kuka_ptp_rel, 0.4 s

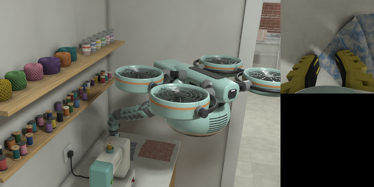R joints -63 16 20 3 19 -22 61, 625 165 16, 10 -10 -99, -61 -79 2, 30. Torso joints 673. Camera -1078 975 1109, 80 -48 -35, -50 -86 2

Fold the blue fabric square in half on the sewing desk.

PTP_REL {A1 -0.06, A2 -0.03, A3 0.02, A4 0.00, A5 0.08, A6 0.01, A7 0.01}
GRIP(26.8)
